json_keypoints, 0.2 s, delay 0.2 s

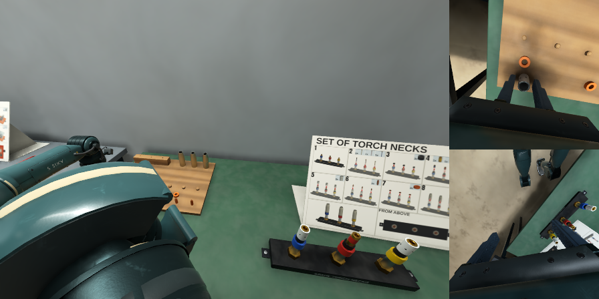R 300 -185 341, 0 0 -100, 0 100 0, 110. L 19 674 35, 0 0 -100, 66 -75 0, 36. Base. Head 50 32. Camera 87 69 490, 55 65 -53, 77 -64 0
{"right": {"points": [300.0, -185.0, 460.8, 300.0, -250.0, 340.8, 300.0, -120.0, 340.9]}, "left": {"points": [18.9, 674.0, 155.3, 37.6, 653.1, 35.4, 0.6, 694.9, 35.3]}, "base": [0.0, 0.0, 0.000], "head": [0.871, 0.558]}

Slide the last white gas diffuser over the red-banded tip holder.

{"left": {"points": [18.8, 674.0, 155.4, 28.9, 662.8, 35.4, 9.2, 685.1, 35.4]}, "base": [0.1, -0.1, 0.000]}
